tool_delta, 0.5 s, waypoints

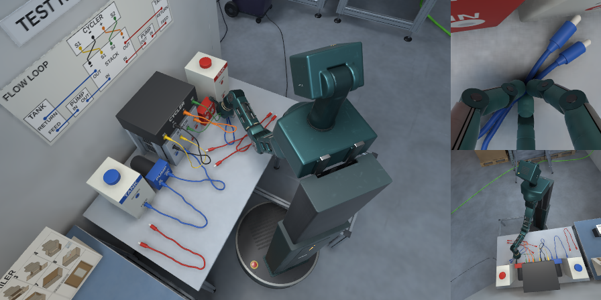R -65 1213 942, 5 90 44, 92 -21 33, 4, tips 0 -10 154, 8 5 155, -10 6 154. Base. Camera 2055, -6 86 50, 100 6 0

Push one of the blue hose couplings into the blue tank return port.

R487529485499500500496t500512494i485491491m514492491 B500500500
